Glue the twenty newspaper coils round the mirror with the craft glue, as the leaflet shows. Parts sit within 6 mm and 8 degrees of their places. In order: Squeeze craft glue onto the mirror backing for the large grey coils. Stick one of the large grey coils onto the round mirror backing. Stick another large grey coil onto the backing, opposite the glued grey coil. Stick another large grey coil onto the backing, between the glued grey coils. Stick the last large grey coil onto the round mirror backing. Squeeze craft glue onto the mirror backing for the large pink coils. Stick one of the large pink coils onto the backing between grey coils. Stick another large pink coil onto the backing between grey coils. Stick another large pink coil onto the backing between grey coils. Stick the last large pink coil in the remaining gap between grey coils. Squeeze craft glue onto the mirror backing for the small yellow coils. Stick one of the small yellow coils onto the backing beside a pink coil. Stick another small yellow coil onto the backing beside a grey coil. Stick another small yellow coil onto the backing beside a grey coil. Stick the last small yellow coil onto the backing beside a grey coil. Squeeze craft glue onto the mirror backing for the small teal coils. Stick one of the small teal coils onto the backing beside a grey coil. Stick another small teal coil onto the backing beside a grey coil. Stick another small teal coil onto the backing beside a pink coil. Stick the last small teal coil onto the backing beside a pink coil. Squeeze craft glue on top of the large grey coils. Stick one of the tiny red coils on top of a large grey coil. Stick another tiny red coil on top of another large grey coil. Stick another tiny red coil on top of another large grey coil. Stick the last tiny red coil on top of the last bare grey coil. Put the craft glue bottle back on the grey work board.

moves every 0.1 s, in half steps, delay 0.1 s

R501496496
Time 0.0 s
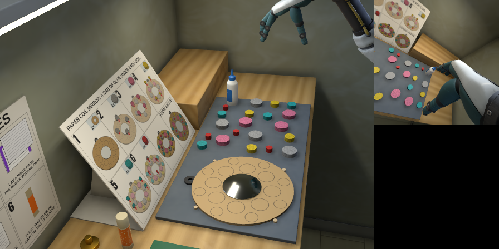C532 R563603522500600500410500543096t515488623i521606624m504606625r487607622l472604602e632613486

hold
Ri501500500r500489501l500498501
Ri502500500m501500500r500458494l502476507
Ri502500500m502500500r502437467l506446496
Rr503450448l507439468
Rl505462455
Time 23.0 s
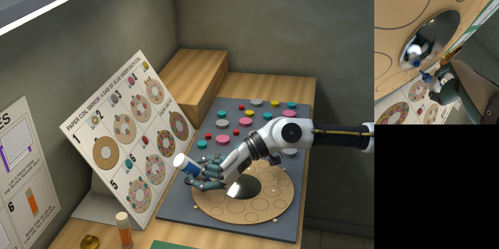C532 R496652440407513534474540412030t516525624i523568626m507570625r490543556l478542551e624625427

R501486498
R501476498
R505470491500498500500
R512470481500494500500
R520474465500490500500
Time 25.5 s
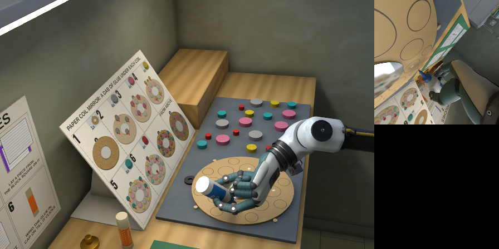C532 R509648415403521512494530405030t515525624i523568625m507570625r490543556l478542551e634627419

R491480495465514480500
R491482495465514478500
R489482496467516479500
R487482495467516479500
R487484495465516480500
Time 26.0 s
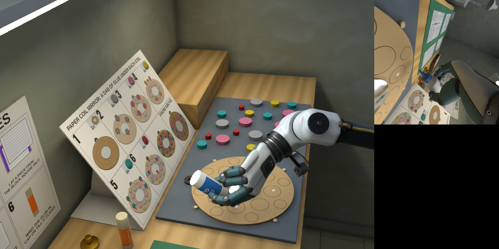C532 R507645414409540515486506401030t515525624i524568625m507570625r490543556l478542551e631627419

R487484495465514480500
R489486496465514480500
R486486497467514479500
R484486496467514479500
R485488494467516479500t503520494m499490496
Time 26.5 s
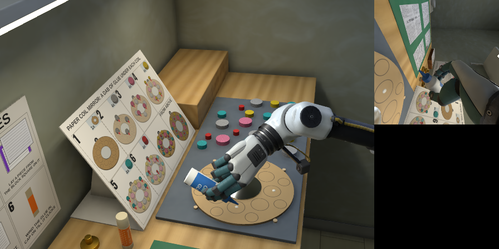C532 R505643413420559511473481406030t515524624i524568625m507570625r490543556l478542551e626627420

R485488494465516480500
R487490495465516480500
R484490496467514481500
R485492494467514479500
R484490496467514481500
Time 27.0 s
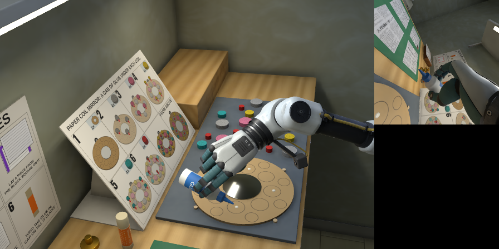C532 R501642412433575500455460420030t516524624i524568625m507569625r490543556l478542551e619627421

R484492496465516480500
R484494496465516480500
R484494496465516478500
R486496497467514479500
R486496497467514481500
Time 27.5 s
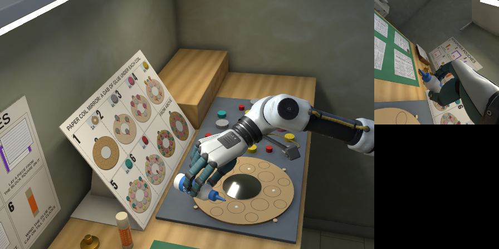C532 R498641411445583486439449439030t516524624i524568625m507569625r490543556l478542551e615626421

R486498497467516481500
R484498498467516481500
R484498498467516479500
R485500499467514479500
R486500497467514479500t500520494m500492497
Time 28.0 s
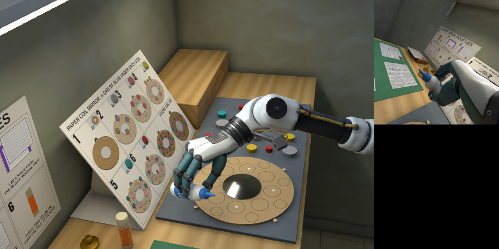C532 R494641410458584466422447465030t516524624i524568625m507569625r490543556l478542551e609625423

R486502497467516481500
R486502497465516480500
R488502498465516480500
R487504499467514479500
R490506498467514479500
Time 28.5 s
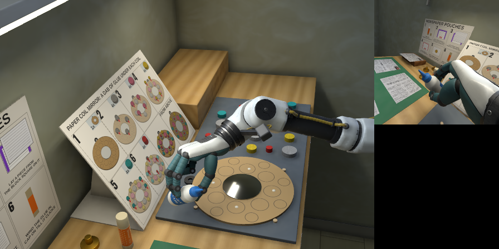C532 R491642409467578447411455490030t515524624i524568625m507570625r490543556l478542551e606623423

R490506498467516481500
R490506498465516480500
R491506496465516480500
R490508498467516479500t503520495m499491497
R491510496467516479500
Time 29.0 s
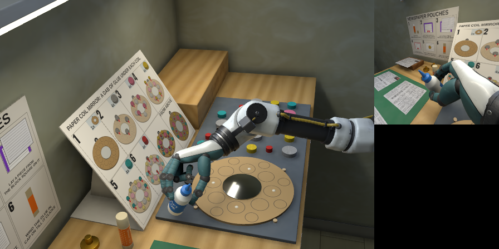C532 R488644409471565430405472513030t515524624i524568625m507570625r490543556l478542551e603623423

R491510496467514479500
R493510497467514481500
R496512499467516481500
R498516499470514482500
R499518497476510484500
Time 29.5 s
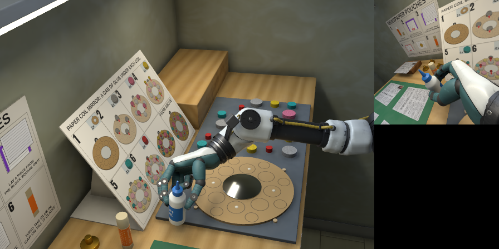C532 R486647408472550418404492528030t515524624i524568625m506570625r490543556l478542551e602622423

R497520497486506491500
R497520497
R499514497
hold
hold
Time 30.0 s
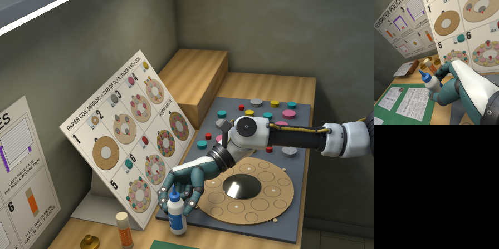C532 R485652408471543414406503533030t515524624i524568625m506570625r490543556l478542551e601622422

hold
hold
hold
R503494497
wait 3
R503502499498500499500
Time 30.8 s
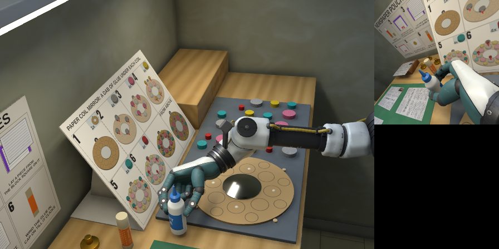C532 R485652408471543415406503533030t515524624i524568625m506570625r490543556l478542551e601622422

R503506497
R503508497
R503508497
R503508499
R501506498
